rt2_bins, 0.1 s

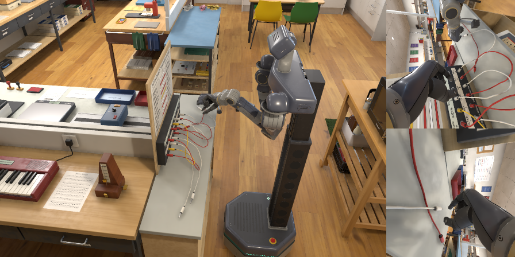R 468 -419 46, 25 -67 -70, 97 23 12, 13, tips 15 27 125, 15 67 125, 7 43 74, -10 40 66, -21 39 60. L 424 -88 219, 70 13 -70, -19 98 -1, 12, tips 15 -28 124, 15 -66 125, 6 -44 74, -10 -40 65, -22 -39 60. Base. Camera 316 1390 1222, 9 -79 -61, -99 -11 -1

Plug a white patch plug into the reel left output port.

0 128 128 128 128 128 128 222 128 128 128 128 128 128 128 128 128 128 128 128 128 128 128 123 147 127 129 128 137 221 128 128 128 128 128 128 128 128 128 128 128 128 128 128 128 128 128 128
